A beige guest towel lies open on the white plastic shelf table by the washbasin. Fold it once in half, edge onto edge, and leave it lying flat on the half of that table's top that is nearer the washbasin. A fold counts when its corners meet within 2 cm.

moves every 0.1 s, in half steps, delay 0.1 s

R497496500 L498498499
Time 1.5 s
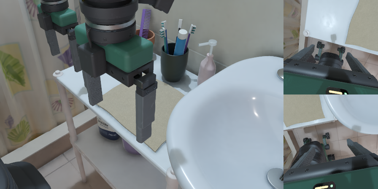C539 R486577332500600500571500430110e427467301 L443597410500600500571500429110e389479384

hold
Le492500517
R498498499 Le488502529
Le488502529
R501500508501500498460 L493496492500500500460
R508504529501500498460 L486496475501500498460
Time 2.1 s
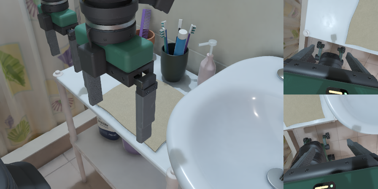C539 R486577332500600500571500430103e428467301 L443598410500600500571500430103e386479389

R516510552502500497464 L479498452502500497464
R523518572502500497500 L475500434
R526522588504500495500 L478500420502500497500
R528526592506500495500 L488500416502500497500
R525528589506500495500 L503500417504500495500e496494475
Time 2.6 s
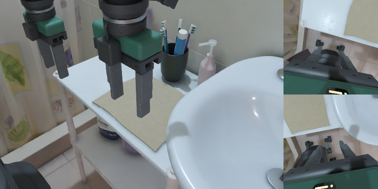C539 R491581348502600501571500430060e437469309 L438598396502600502571500429060e382475382

R525528589 L525502421504500495500e513504482
R527530591504500495500 L546508432504500495500e533514493
R528532589505500494500 L565512447504500495500e548526506
R529534587506500495500 L575514464504500495500e555534514
R528536586506500495500 L580514478504500495500e558542516
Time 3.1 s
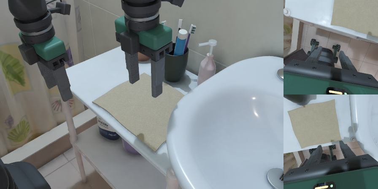C539 R499590372505600505571499430060e449477324 L447600377506600506571500430060e388477378

R529540585506500495500 L584518488505502494500e560546517
R530542583505500494500 L584522498505502494500e559550515
R532546580505500494500 L581526509505500494500e556554512
R532550577 L580530518505500494500e552558514
R534552571505500496500 L575536524e549562515
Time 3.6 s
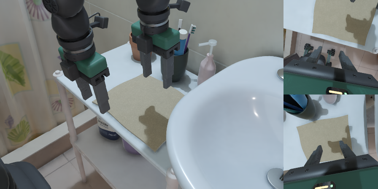C539 R507602394509599508571500429060e458491339 L470606375509599510571501429060e404490381

R538556566 L570542530501500496500e548564513
R535554554 L557540531501500496500e539560512
R527544538502500497500 L538534526
R517526520 L521522518
R507508508
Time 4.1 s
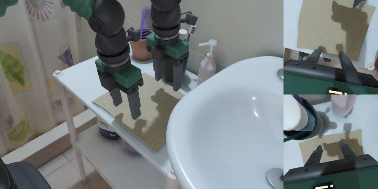C539 R516617410509599510571500429060e466511350 L487617381511599511571500430060e415506385

hold
hold
hold
hold
hold
R498492499 L497494500
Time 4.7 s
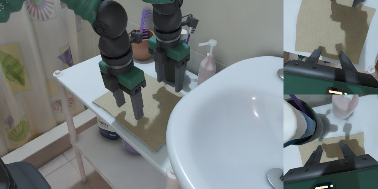C539 R517618411510599511571500429060e466512351 L488618382512599512571500429060e416507385

hold
hold
hold
R493520500 L493518500
R488540499 L490538500
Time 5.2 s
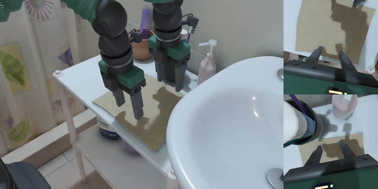C539 R517618411511599511571500429060e466512351 L488618383512599512571500429060e416507385

R491536498 L492536501
R496520499 L496520502503502500500
R497510500 L497510500
R497506500 L498506499500500500500e504512511
hold
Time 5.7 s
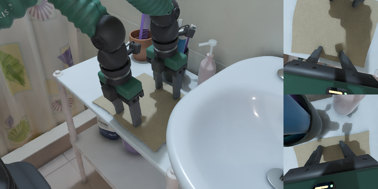C539 R516625411511599511571500429060e467516353 L487625382512598513570501429060e418510385

L497506500
hold
hold
R497504500500500500490 L497504500500500500490
R497504500500500500490 L497504500500500500490
R498504499500500500490 L497504500500500500490
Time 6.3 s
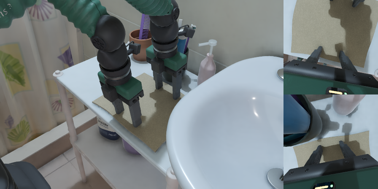C539 R516626411511599511571500429053e467516353 L487625383512598512571500429058e418510386

R498504499500500500490 L497504500500500500490
R498504499500500500490 L497504500500500500490
R498504499500500500490 L497504500499500502490
R498504499500500500490 L497504500499500502490
R498504499499500502490 L497504500500500500490
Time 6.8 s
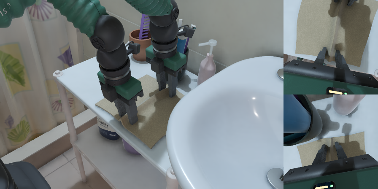C539 R516626411511599511571500429031e467516353 L487625383512598512571500429031e418510386

R498504499499500502490 L498504499500500500490
R498504499500500500490 L498504499502500501490
R498504499500500500492 L497504500502500501491
R498504499500500500494 L497504500500500500494
L497506500500500500495
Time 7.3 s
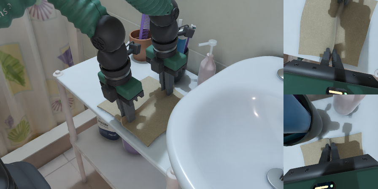C539 R516626411511599511571500429006e467516353 L487625382512598513571500429011e418511385

hold
hold
R500504497500500500490
L497504500499500502490
hold
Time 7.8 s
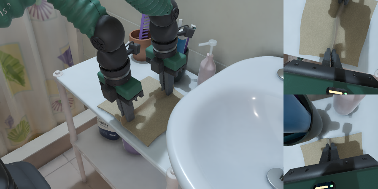C539 R516626411511599511571500429005e467516353 L487625383512598513571500429005e418510385

hold
hold
Le501508508
Le500516523
Le499520532
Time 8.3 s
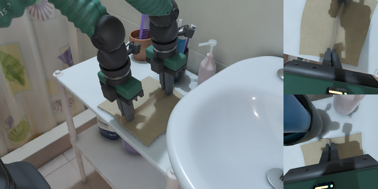C539 R516626411511599511571500429005e467516353 L487625383512599512570500429005e418511386

Le498522536
R501494498 L498494499
R502476497497502500500 L500476497500500500500e492496514
R505452494 L502452494
R506430489498502499500 L506432489498500499500
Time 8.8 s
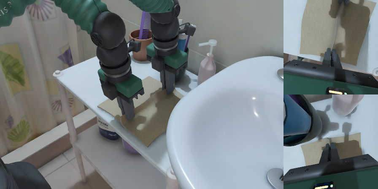C539 R516623411511599510570499429005e466515352 L487622382512599512570500429005e416513393

R512426481498500496500 L512428481497500498500
R518430476496500495500 L518432476495500496500
R526436469495502496500 L526436469495500496500
R532440464494502495500 L529440465494500495500
R536448459492500494500 L534448458493500492500
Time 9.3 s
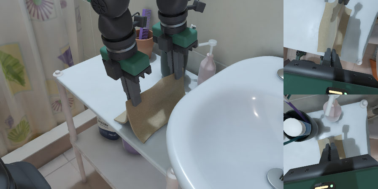C539 R522605405514599507570495428005e464505347 L493605376515598509570495429005e413506391

R541454453492500494500 L539458455493502492500
R546466449493500492500 L546468449493502492500e519524482
R547478448492500491500 L548478446492500491500e523532482
R542488451492502491500 L542488451492500491500e523532482
R532492464493502492500 L532494464495500494500e518530486
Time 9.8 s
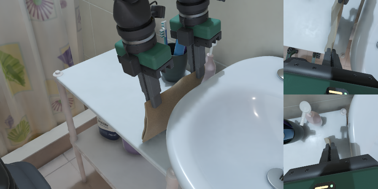C539 R534596392520598500569486429005e465500343 L504596363521598502569487429005e417509385

R518496479 L518498479496500495500e512522494
L506498492
hold
hold
hold
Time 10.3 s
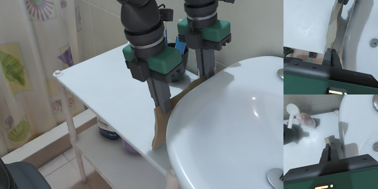C539 R537596388522598498569483429005e466500342 L508596359523597500569484429005e419513383

L497498500
hold
R498496499498500499500
hold
hold
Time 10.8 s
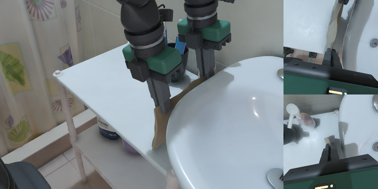C539 R537596388522597498569483429005e466500342 L508596359523597500569484430005e419513383

hold
R486500512495498494500 L486500512494500495500
R474504525490498490500 L474504525488500489500
R462512537485500484500 L463510535484500485500
R461520538483500482500 L461520538480500483500
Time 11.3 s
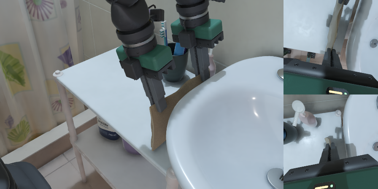C539 R534597391527596494568477431005e464501345 L505598363529596496568477430005e416510389

R462526537482500481500 L462528537480500483500
R463532535482500481500 L463532535480500483500
R465534533482500481500 L466534532482500484500
R466536532483498482500 L466536532482500484500e465516563
R467538530485498484500 L467538530482500484500e466524562
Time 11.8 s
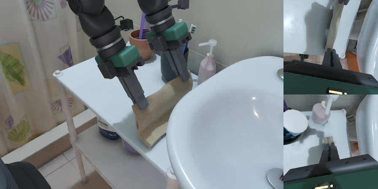C539 R525606401542588479563455436005e453510359 L496606372543588481563455436005e404505406

R470540530485500484500 L468538529484502485500e469528557
R469542527485500486500 L468542529485502486500e473534552
R471544525487500488500e491576526 L469544527487500488500e475540549
R477538520492500491500 L476540522492500491500e483540540
R484530515495500494500 L484530515495500494500e488532529
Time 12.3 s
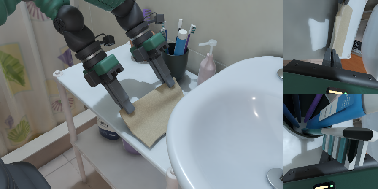C539 R516619409553579467556439443005e446531369 L487619381554578469556439443005e396513421

R490516507 L490516507e494520515
Le497510508
hold
hold
hold
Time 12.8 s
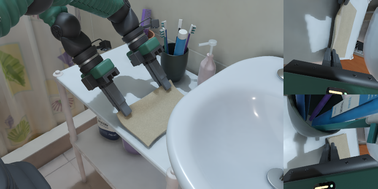C539 R515621410553578467555438444005e445535370 L486621382555577468555438444005e395515423

hold
L500498497
R501496496 L501498496
hold
hold
hold
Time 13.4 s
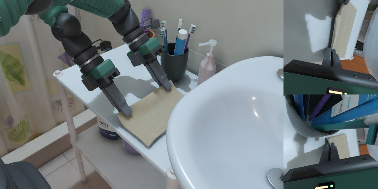C539 R515621410553578467555438444005e445534370 L486622382555577468555438444005e395515423

R498498499500500500521 L498496499500500500521
hold
hold
hold
hold
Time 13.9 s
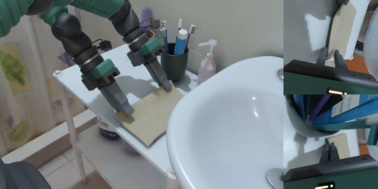C539 R515622410553578467555438444010e446535370 L486621382555577468555438444026e395515423

hold
R498494499 L498496499502500501500
R493488502505500504500 L493490502505500504500
R487478508510500507500 L487480508510500507500
R479460512515500514500 L479462512515500514500e488462486
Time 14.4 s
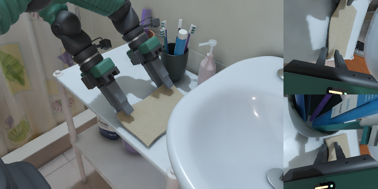C539 R514620411552579468556440443026e445533370 L485620383553579470556441443026e395513422

R472444514520500520500 L474444515520500520500
R470432510523500522500 L470434513523500522500
R470426503523500522500e521410456 L469428504523500522500
R470422497523500522500 L471422495523500522500
R473422492522500521500 L473420492522500524500
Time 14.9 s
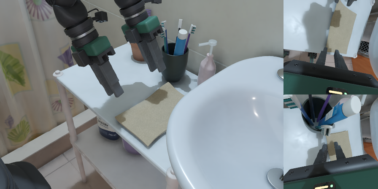C539 R507605414537592485565463434026e448512363 L478605386538591486565463434026e391499414

R478432489518500519500 L478430489518500519500
R484446488514502515500 L482446487514500515500
R492468491506502509500 L490470490
hold
hold
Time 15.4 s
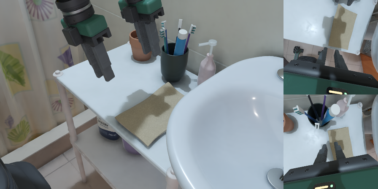C539 R503591412525597497569480430026e450496351 L474591383526597498569480430026e390489404

hold
R497498498500500500500 L498496499
hold
hold
hold
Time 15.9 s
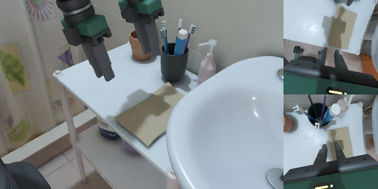C539 R503592412525597497569480430026e450496351 L474591383526597497569480430026e390489405

hold
hold
hold
hold
hold
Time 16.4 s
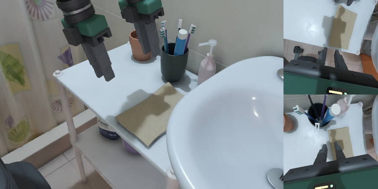C539 R503592412525597496569480430026e450496351 L474591384526597497569480430026e390489405

hold
hold
hold
hold
hold
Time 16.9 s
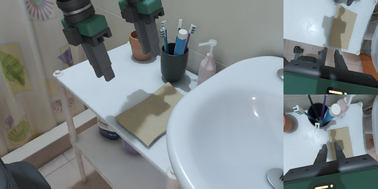C539 R503592412525597496569480430026e450496351 L474591384526597497569480430026e390489405

done
